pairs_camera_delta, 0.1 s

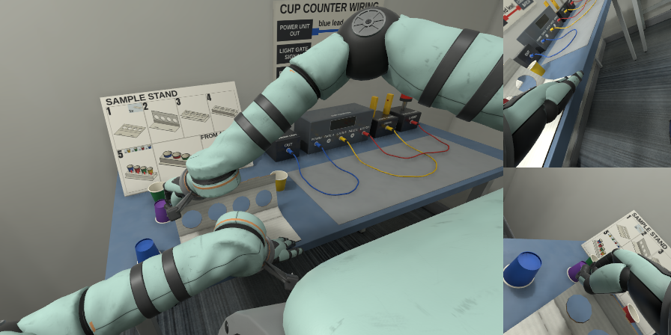R -163 97 545, -15 78 61, -70 -51 49, 0, tips 29 54 86, 17 35 54, 5 34 54. L 54 222 499, 13 89 43, -40 45 -80, 25, tips 46 -87 62, 22 -120 81, 4 -129 85. Base. Camera 444, -4 -86 -51

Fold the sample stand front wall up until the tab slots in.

R: position x=+1 y=+6 z=+2 rotation rx=+0.2 ry=+0.2 rz=+0.6 thumb thumb_x=+0 thumb_y=+0 thumb_z=+1 index index_x=+0 index_y=+0 index_z=+0 middle middle_x=+0 middle_y=+0 middle_z=-1 | L: position x=-1 y=+5 z=+2 rotation rx=-2.0 ry=-0.3 rz=+0.5 grip=-15 thumb thumb_x=+0 thumb_y=+0 thumb_z=+0 index index_x=+0 index_y=+0 index_z=+0 middle middle_x=-2 middle_y=+14 middle_z=+13
